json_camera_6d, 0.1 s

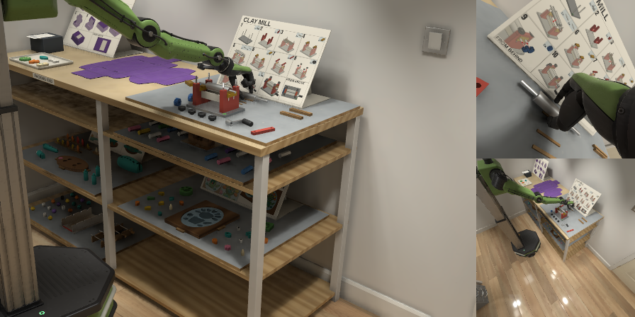R 30 -244 2223, 33 86 38, 64 -50 58, 19, tips 15 24 123, 15 73 125, 6 43 71, -11 42 62. Base. Camera 652, 3 -92 -38
{"arm": {"position": [0.030, -0.244, 2.223], "rotation": [-0.691, -0.050, 0.721, 0.642, -0.500, 0.581], "gripper": 0.019, "thumb": [0.015, 0.024, 0.123], "index": [0.015, 0.073, 0.125], "middle": [0.006, 0.043, 0.071], "ring": [-0.011, 0.042, 0.062]}, "base": [0.000, 0.000, 0.000]}

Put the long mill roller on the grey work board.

{"arm": {"position": [0.029, -0.241, 2.223], "rotation": [-0.691, -0.050, 0.721, 0.644, -0.497, 0.582], "gripper": 0.030, "thumb": [0.015, 0.013, 0.124], "index": [0.015, 0.074, 0.125], "middle": [0.006, 0.044, 0.073], "ring": [-0.010, 0.041, 0.065]}, "base": [0.000, 0.000, -0.001]}
